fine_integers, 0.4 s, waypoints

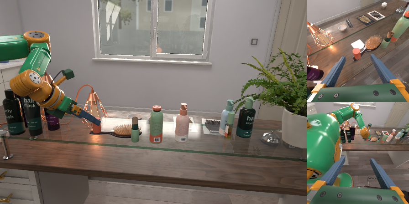R 219 -95 291, 9 83 -56, 99 -11 -1, 80. L 364 329 80, 35 66 -67, 88 -48 -1, 80. Camera 639 -269 354, -9 94 -32, 99 10 3
21929,-9491,29138,-17298,-15483,-9189,8000,36400,32917,8037,-21856,-12866,-9632,8000

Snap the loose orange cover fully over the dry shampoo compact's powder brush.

21951,-9484,29079,-17289,-15494,-9190,8000,36536,33572,8160,-21338,-12831,-10283,8000
